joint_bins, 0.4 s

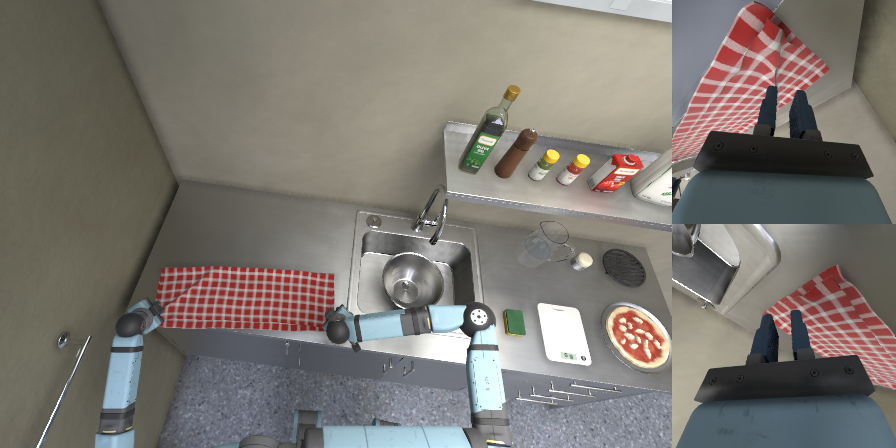R joints 98 -2 -106 101 -119 82 -127, 512 124 994, 56 0 -83, -68 57 -46, 19. L joints -30 60 46 105 69 -72 -56, 444 734 997, 57 6 -82, 60 65 47, 19. Torso joints 288. Camera 91 201 2255, 53 -2 -85, 11 -99 9

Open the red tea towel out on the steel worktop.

123 121 122 103 133 102 71 51 134 151 93 127 133 141 100 51 128
